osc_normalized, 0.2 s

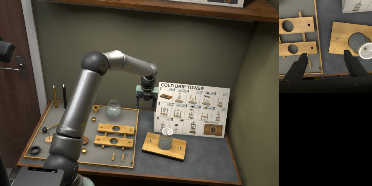R 554 -288 1022, 0 0 -100, 0 -100 0, 68. Base. Camera -552 -232 1910, 81 -1 -59, 4 -100 8

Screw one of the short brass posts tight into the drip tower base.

[0.088, 0.240, 0.002, -0.002, -0.001, -0.014, -0.17, 0.000, 0.000, 0.000]
